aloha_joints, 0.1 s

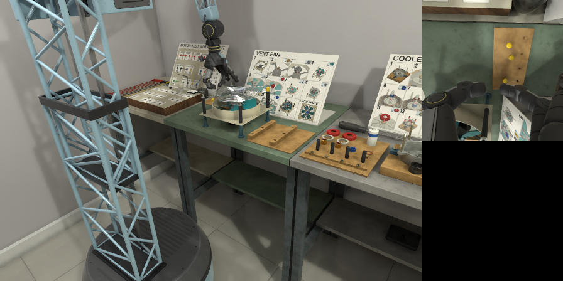R joints -10 68 -15 112 86 14 -77, 583 -43 908, -1 0 -100, 99 -10 -1, 23, tips 0 -24 158, 30 125 157, 0 22 160, -30 125 157. Torso joints 846. Camera -541 -924 1322, 68 58 -45, 61 -79 -8
[-0.166, 1.193, -0.268, 1.958, 1.502, 0.247, -1.339, 0.15, 0.000, -0.024, 0.158, 0.030, 0.125, 0.157, 0.000, 0.022, 0.160, -0.030, 0.125, 0.157, 0.846]

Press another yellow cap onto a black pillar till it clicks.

[-0.252, 1.279, -0.285, 1.840, 1.419, 0.282, -1.166, 0.15, 0.000, -0.024, 0.158, 0.030, 0.125, 0.157, 0.000, 0.022, 0.160, -0.030, 0.125, 0.157, 0.846]
